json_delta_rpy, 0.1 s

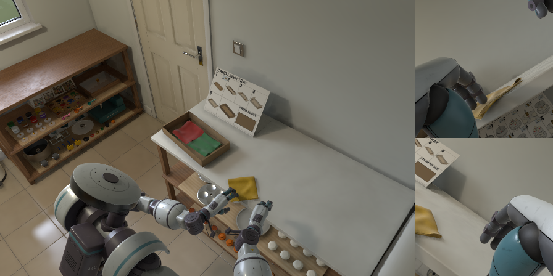R 689 -300 876, 53 13 -84, 81 20 55, 61, tips 22 17 153, 30 99 155, 6 99 155. L 688 -97 788, 75 1 -66, -66 0 -75, 70, tips 22 -13 153, 30 -102 154, 6 -103 155. Base. Camera -57 -802 2293, 47 53 -71, 71 -70 -6

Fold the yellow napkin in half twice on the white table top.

{"left": {"position": {"x": 1.9, "y": -0.1, "z": 1.2}, "rotation": {"roll": 0.1, "pitch": -1.6, "yaw": 0.2}, "grip": 0.45, "thumb": {"thumb_x": 0.0, "thumb_y": -3.0, "thumb_z": 0.0}, "index": {"index_x": 0.0, "index_y": 4.3, "index_z": 0.0}, "middle": {"middle_x": 0.0, "middle_y": 2.8, "middle_z": 0.0}}}
